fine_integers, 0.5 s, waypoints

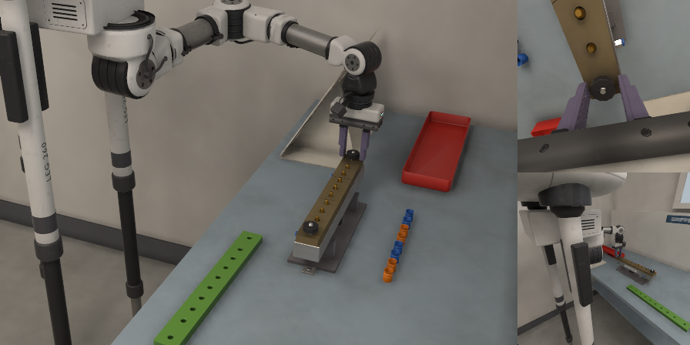R 679 237 119, 1 1 -100, -100 7 -1, 37. Base. Camera 919 -1130 797, -28 83 -47, 94 34 3
67948,23686,11865,-21322,22962,10,3681,0,0,0

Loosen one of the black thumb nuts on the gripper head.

67920,23700,11870,-5964,30790,116,3681,-8,14,0
